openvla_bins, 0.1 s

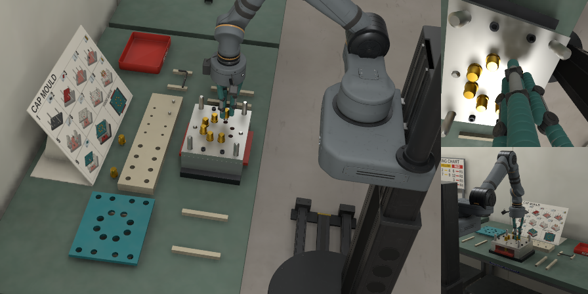R 17 -107 1795, -3 69 72, 62 -55 55, 18. Base. Camera 1304, 4 -72 -70

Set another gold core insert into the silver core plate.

128 129 130 128 128 128 0 128 128 128
